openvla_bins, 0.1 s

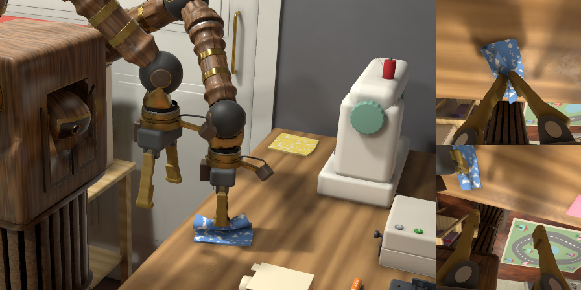R -102 76 1129, -4 93 36, -37 32 -87, 100. L 6 147 1270, -4 93 36, -6 36 -93, 3. Camera 636, 4 -93 -36

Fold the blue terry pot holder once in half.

128 128 128 128 128 128 255 128 132 128 128 128 128 0
